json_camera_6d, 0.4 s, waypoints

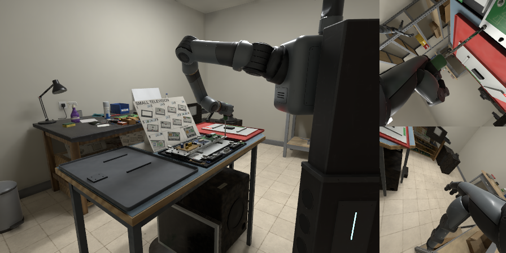R 985 -78 1150, 1 98 22, -20 -21 96, 96, tips 17 -26 116, 31 121 114, 6 122 115, -20 122 111. L 226 -94 1299, 8 -7 99, -98 -19 7, 0, tips 23 -36 94, 25 -44 67, 6 -39 65, -13 -37 59. Base. Camera 370, -1 -98 -22
{"right": {"position": [0.985, -0.078, 1.150], "rotation": [-0.980, 0.055, -0.190, -0.197, -0.212, 0.957], "gripper": 0.096, "thumb": [0.017, -0.026, 0.116], "index": [0.031, 0.121, 0.114], "middle": [0.006, 0.122, 0.115], "ring": [-0.020, 0.122, 0.111]}, "left": {"position": [0.226, -0.094, 1.299], "rotation": [-0.180, 0.980, 0.080, -0.980, -0.186, 0.071], "gripper": 0.000, "thumb": [0.023, -0.036, 0.094], "index": [0.025, -0.044, 0.067], "middle": [0.006, -0.039, 0.065], "ring": [-0.013, -0.037, 0.059]}, "base": [0.000, 0.000, 0.000]}

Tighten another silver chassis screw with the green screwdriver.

{"right": {"position": [0.985, -0.078, 1.150], "rotation": [-0.981, 0.055, -0.185, -0.192, -0.210, 0.959], "gripper": 0.096, "thumb": [0.016, -0.030, 0.114], "index": [0.030, 0.121, 0.114], "middle": [0.006, 0.122, 0.115], "ring": [-0.020, 0.122, 0.111]}, "left": {"position": [0.246, -0.093, 1.294], "rotation": [-0.214, 0.966, 0.144, -0.900, -0.252, 0.355], "gripper": 0.000, "thumb": [0.023, -0.036, 0.094], "index": [0.025, -0.045, 0.064], "middle": [0.006, -0.040, 0.059], "ring": [-0.013, -0.039, 0.058]}, "base": [0.000, 0.000, 0.000]}
